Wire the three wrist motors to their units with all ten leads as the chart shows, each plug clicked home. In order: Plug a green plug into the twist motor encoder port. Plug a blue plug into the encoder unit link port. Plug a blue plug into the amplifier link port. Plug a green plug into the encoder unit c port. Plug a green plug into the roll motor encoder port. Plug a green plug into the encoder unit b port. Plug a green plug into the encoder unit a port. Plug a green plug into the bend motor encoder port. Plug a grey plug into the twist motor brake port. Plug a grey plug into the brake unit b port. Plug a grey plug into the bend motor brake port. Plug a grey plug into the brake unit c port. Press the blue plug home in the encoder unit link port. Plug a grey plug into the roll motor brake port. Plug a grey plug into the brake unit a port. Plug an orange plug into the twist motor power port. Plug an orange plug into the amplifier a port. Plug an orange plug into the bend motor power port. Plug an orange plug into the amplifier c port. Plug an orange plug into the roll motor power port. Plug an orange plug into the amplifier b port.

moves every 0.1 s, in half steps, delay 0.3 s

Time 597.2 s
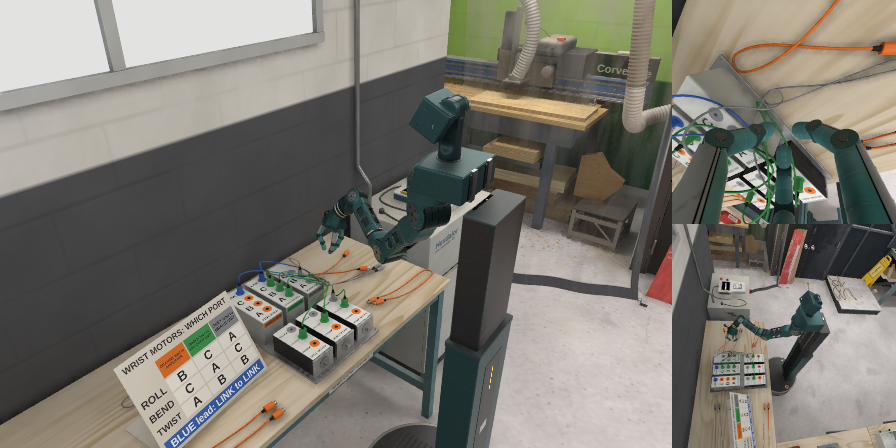C529 R486770690482598487593512464024t500479652i517510652m483510652e538737634

R563542532518502480500
R562542530517502478500
R561542531517500478500
R561544531517500478500
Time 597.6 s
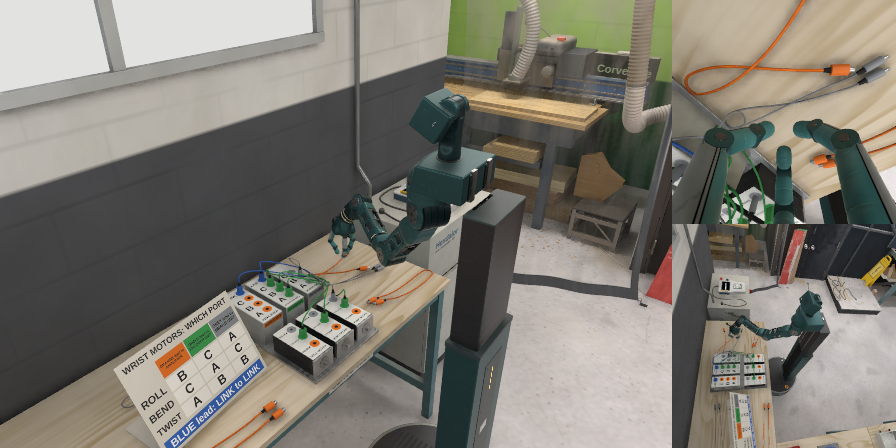C529 R499779698497600499593502464026t500479652i518511653m482511652e541739633

R561542531517500478500
R562540530519500477500
R566538529519500477500
R567536526519500477500
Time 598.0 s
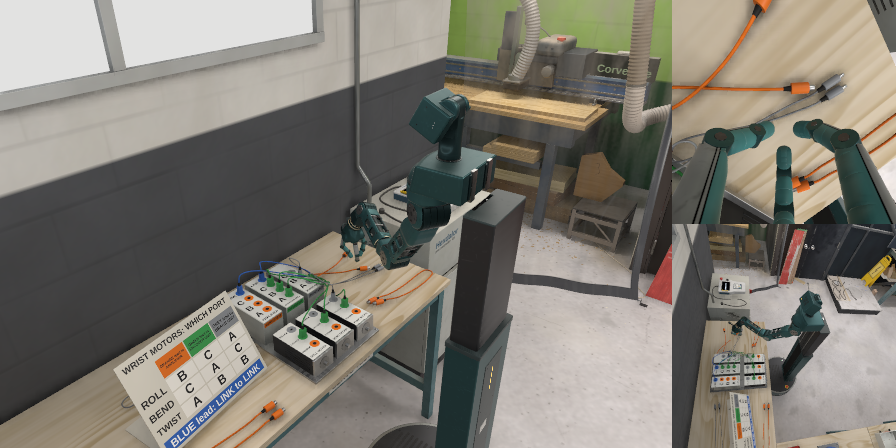C529 R513788705513599511592492463026t500479652i518511653m482511652e544742631

R568538524519498477500
R565536521517498478500
R548528517514498481500
R531518511510498487500
